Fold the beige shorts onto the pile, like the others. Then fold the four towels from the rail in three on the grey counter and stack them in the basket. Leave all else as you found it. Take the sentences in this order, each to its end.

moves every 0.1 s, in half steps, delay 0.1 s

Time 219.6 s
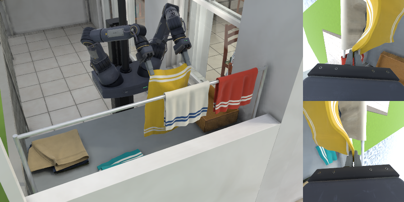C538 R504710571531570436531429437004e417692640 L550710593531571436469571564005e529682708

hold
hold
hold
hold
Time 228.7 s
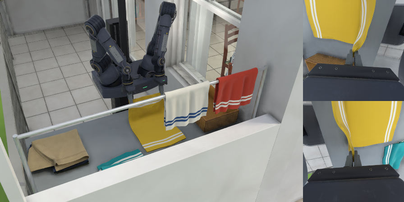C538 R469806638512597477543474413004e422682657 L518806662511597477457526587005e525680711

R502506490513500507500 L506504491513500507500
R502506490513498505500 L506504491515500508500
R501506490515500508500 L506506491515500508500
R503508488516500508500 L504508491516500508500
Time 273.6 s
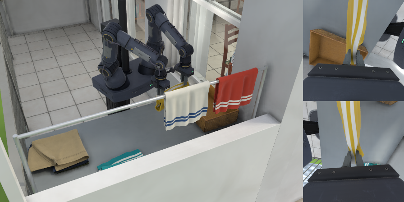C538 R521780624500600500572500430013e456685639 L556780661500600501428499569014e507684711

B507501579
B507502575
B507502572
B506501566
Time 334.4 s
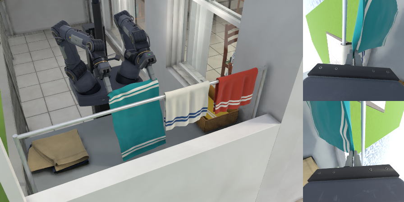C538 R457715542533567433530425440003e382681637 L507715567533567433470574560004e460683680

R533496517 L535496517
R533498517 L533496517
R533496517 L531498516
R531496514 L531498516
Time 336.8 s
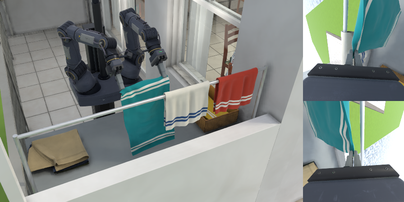C538 R469715547533567433530425440003e389682636 L519714572533567433470574560004e467681683

hold
hold
hold
hold
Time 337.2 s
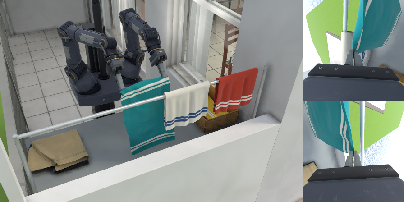C538 R469715547533567433530425440003e389682636 L519714572533567433470574560004e467681683

hold
hold
hold
hold
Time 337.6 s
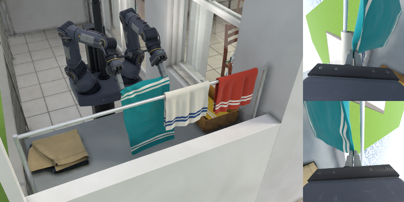C538 R469715547533567433530425440003e389682636 L519714572533567433470574560004e467681683

hold
R499502504 L499510502
R497506503 L499522502e491502494
R498510501 L499528502501500498500
R496512501501500498500 L499528504
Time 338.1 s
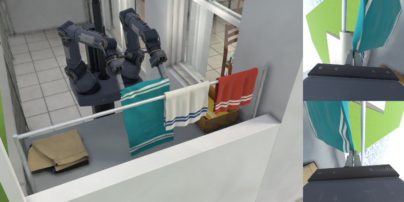C538 R469715547533567433530425440003e389682636 L519717572533567433470574560004e467681683

R497516503 L499528504
R497516505 L499528504
R497520510502500501500 L498530508500500500500
R495526513 L495532513502500501500
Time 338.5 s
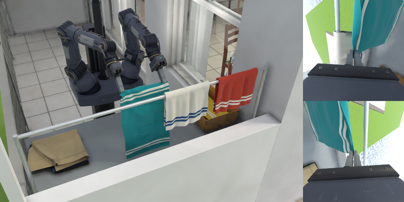C538 R468719547533567433529426440003e388682637 L519723572533567433471574560004e466681683

R492532516501500502500 L491532518
R491536520501500502500 L490532522502500501500
R490536524504500501500 L490532522503500503500
R490534524504500501500 L490532522503500503500
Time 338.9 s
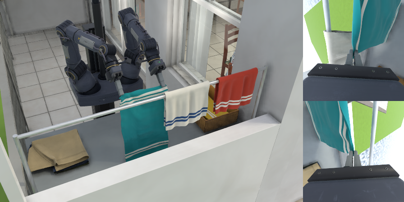C538 R467727551532569435530427439003e386681638 L517732576533568435470573562004e465680685

R488532524504500501500 L490532524504500501500
R487532526503500503500 L489532526504500501500
R487532528503500503500 L487532526504500501500
R489532528506500502500 L487532528505500503500
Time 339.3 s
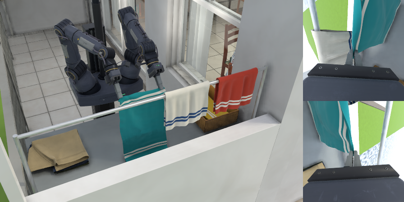C538 R464735556531571437532429437003e384680640 L515739581531571437469571564004e464679688

R486532529506500502500 L486532529505500503500
R486532531505500503500 L486530531506500502500e489498510
R485532533505500503500 L483532533506500502500e487498509
R483532533505500503500 L483532533505500503500e491498510
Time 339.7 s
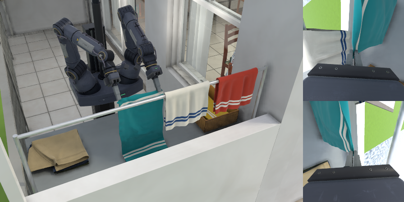C538 R461742562530574440533433434003e382679642 L512746587530574440468567567004e463679690

R483532535505500503500 L485532533505500503500e495498511
R482532537506500502500 L485532535507500504500
R484532537508500502500 L483530535507500504500
R482532539507500504500 L482532537507500504500
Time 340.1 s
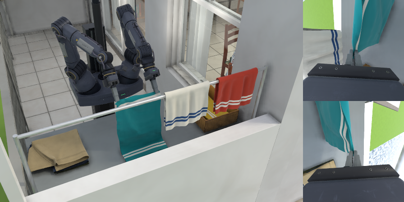C538 R458750569529577443534436431003e379679644 L508754594528577443466563569004e462678694

R482532537507500504500 L482532537508500502500
R482532537507500504500 L484532539508500502500
R482532537507500504500 L484532537507500504500
R482532539507500504500 L484534537509500504500
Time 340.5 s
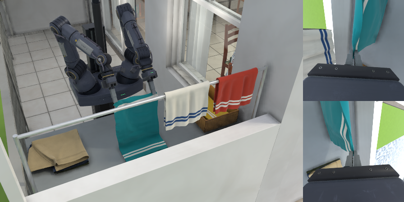C538 R454757577526581447536441428003e377678645 L505761601527580447465559572004e461678696

R482534539507500504500 L482534537509500504500
R482534537507500504500 L483532535507500504500
R485534535509500504500 L483534535507500504500
R485534535509500504500 L483534535509500504500
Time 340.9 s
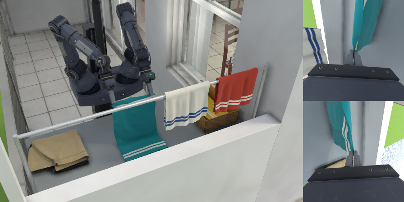C538 R450764584524584451537445425003e375678646 L501768607524584451463555575004e461677698

R483536535509500504500 L483534535509500504500
R483534533508500502500 L485532533509500504500
R485534535507500504500 L485534533509500504500
R485532535509500504500 L485534533509500504500
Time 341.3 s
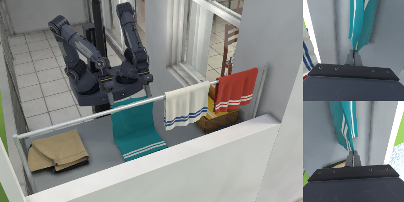C538 R447772591522587457539452422003e375678647 L498776615521588457461548579004e461677698

R485532533509500504500 L485532533509500504500
R483532533509500504500 L483532533509500504500e493502494
R486532531509500504500 L486532531509500504500
R486532531509500504500 L486530531509500504500
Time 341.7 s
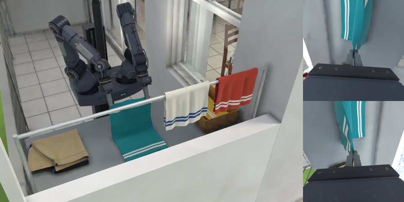C538 R443780598519591463540458419003e376678646 L494784622519591463460542582004e460678697

R486530531507500504500 L486530531509500504500
R483532533509500504500 L486530531509500504500
R486530531509500504500 L486528529507500504500
R486530529509500504500 L486528529507500504500
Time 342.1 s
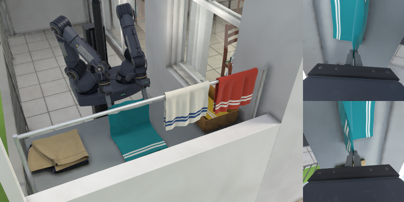C538 R440787605516594468542465416003e379678645 L491790628516594469459535584004e461678695

R487526528507500504500 L486528529509500504500
R487526528507500504500 L487526528509500504500
R487526528510500503500 L487526528509500504500
R487526528510500503500 L489526526507500504500
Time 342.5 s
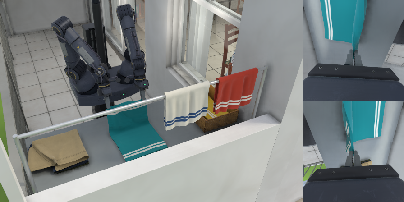C538 R438792610513595473542470415003e381679644 L489796633513596474458529586004e462678693

R489524526507500504500e510504486 L489524526507500504500
R489524526507500504500 L487522526507500504500
R488522524507500504500 L490522524507500504500
R490520522507500504500 L490520522507500504500
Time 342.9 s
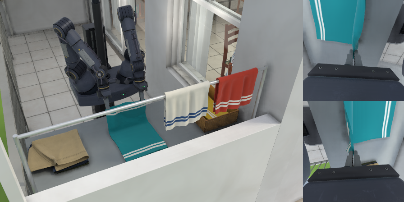C538 R435799615510597480543477413003e384680642 L486802639510597480457523587004e463679689

R491520520507500504500 L491518520507500504500
R491518520506500502500 L491516520507500504500
R495510513504500501500 L495510513
hold
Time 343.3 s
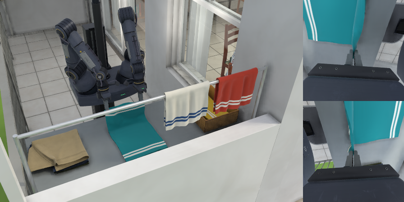C538 R433803619508598484544482412003e386680640 L484806643508598485457517588004e464680687

hold
hold
hold
hold
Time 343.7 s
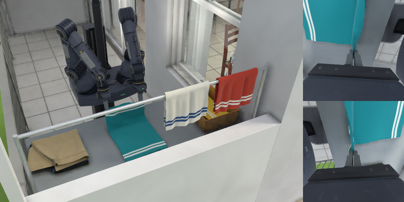C538 R433803619508599485544483412003e386680640 L484806643508599485457517588004e464680686

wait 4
R501500498503500503500 L501502498504500501500
R504504493509500504500 L503504495509500504500
R505506489511500505500 L504504491513500505500
R505506489513500507500 L507506489513500507500
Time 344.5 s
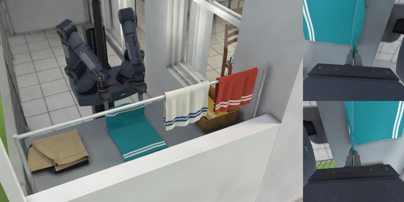C538 R433803619506599488544486411003e387681638 L484807642506599488456514589004e465680684

R507506487513500507500 L507508489513500507500e504512468
R507510487513500505500 L506508491513498507500e501514465
R508510486515500506500 L507508489515500506500e508516463
R508510484514500508500 L508510486515500506500e513518460
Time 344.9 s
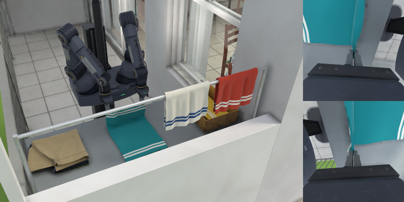C538 R435806615501600499544498410003e390685630 L486809639501600499455501589004e467684676

R510512484514500508500 L508512484514500508500e511522459
R510514484515500506500 L510510486514500508500e511522459
R509516480515500506500 L510512486514500508500
R509516480514500508500 L510514484514500508500
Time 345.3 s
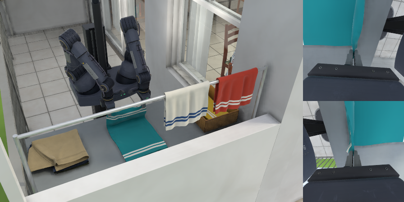C538 R438808611495599510544511411003e395690622 L488811636495599510456489589004e469689667

R512518478516500508500 L511516482516500508500
R512520476516500508500 L511518482516500508500
R512522476514500508500 L513520483514500508500
R514524477514500508500 L513522483514500508500
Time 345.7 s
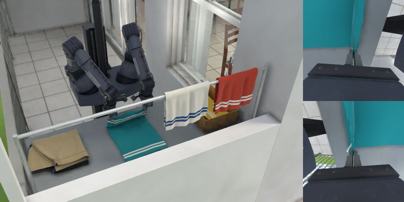C538 R440813605489597522543524413003e400698613 L491816631489597522457476587004e473696657

R514524477515500506500 L513522483515500506500
R512526476515500506500 L511522480515500506500
R510526476513500505500 L511522480513500505500
R512526476511500507500 L513524483513500507500
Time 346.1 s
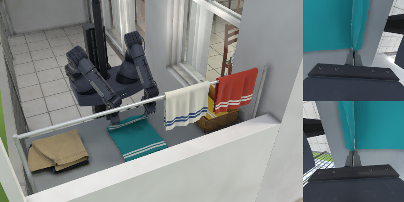C538 R443818601485594531542535416003e405705608 L493820628485594531458466584004e476703650

R512526478509500506500 L510524484511500507500
R511526480509500504500 L510522484509500504500
R509526482509500504500 L508522484509500504500
R508526484509500504500 L508522486509498504500
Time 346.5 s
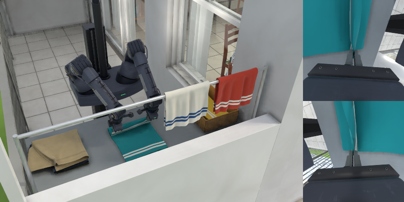C538 R446824596481590539540543419003e410715602 L496825623481590539460457581004e479712644

R508524484507500504500 L508520486507498504500e506542477
R508524486505500503500 L507520487507500504500
R505522487506500502500 L507520489
R505520487506500502500 L507520489506500502500
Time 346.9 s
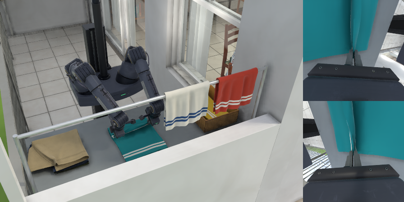C538 R448829592478587544539549422003e414724598 L497830620478587544461451578004e481721639

R507520489503500503500 L504518491506500502500
R504518491503500503500 L506516491503500503500
R503510497 L503508497
hold
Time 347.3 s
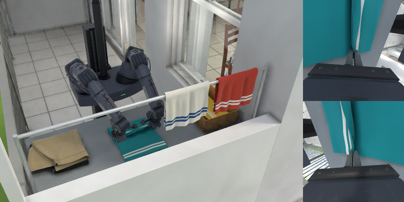C538 R449834589476585547538553424003e416732596 L499834617476585547462447576004e484727636

hold
hold
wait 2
R498498499
L502500501502500499500
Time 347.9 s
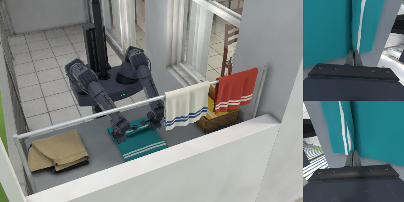C538 R449834589476585547538553424003e416732596 L499835617476585547462448576004e484727636

R498500499
hold
hold
hold
R499496502498500499508 L499496502498500499515
